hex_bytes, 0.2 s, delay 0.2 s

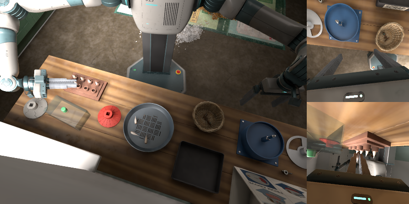R -373 780 441, 92 33 20, -21 0 98, 12. L 470 692 307, 0 100 0, -100 0 4, 128. Base. Camera 851, 2 91 40, 100 -2 0

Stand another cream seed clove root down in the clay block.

837804813800800800F0B800800800800800800000800800800
